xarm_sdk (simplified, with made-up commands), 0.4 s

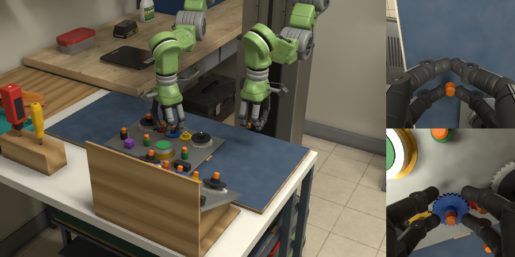R 522 15 53, 0 0 -100, -26 -97 0, 24, tips 18 -20 147, 18 20 147, -18 20 147, -18 -21 147. L 402 243 89, 0 0 -100, 99 12 0, 0, tips 19 6 145, 18 -6 145, -18 -12 147, -18 12 146. Base. Camera 1470 883 793, -67 -54 -50, -63 78 -1
right.set_servo_cartesian([522.3, 15.4, 53.4, 180.0, -0.2, -15.1])
right.set_gripper_position(161)
right.move_thumb(18.4, -20.0, 146.9)
right.move_index(18.4, 19.8, 147.0)
right.move_middle(-18.4, 20.5, 146.6)
right.move_ring(-18.4, -20.6, 146.6)
left.set_servo_cartesian([401.9, 243.0, 89.0, 180.0, 0.1, 96.7])
left.set_gripper_position(0)
left.move_thumb(18.7, 5.5, 145.3)
left.move_index(18.4, -5.7, 145.0)
left.move_middle(-18.4, -12.2, 146.5)
left.move_ring(-18.4, 12.4, 146.4)
base.move(0.0, 0.0, 0.0)

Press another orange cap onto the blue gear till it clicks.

right.set_servo_cartesian([522.1, 14.9, 60.4, 179.9, -0.1, -15.3])
right.set_gripper_position(170)
right.move_thumb(18.4, -20.6, 147.1)
right.move_index(18.4, 20.9, 147.1)
right.move_middle(-18.4, 20.7, 146.7)
right.move_ring(-18.4, -21.0, 146.6)
left.set_servo_cartesian([401.8, 243.1, 88.9, 180.0, 0.1, 96.7])
left.move_thumb(18.7, -2.6, 141.3)
left.move_index(18.4, 5.3, 139.6)
left.move_middle(-18.4, 4.0, 139.8)
left.move_ring(-18.4, -3.8, 139.7)
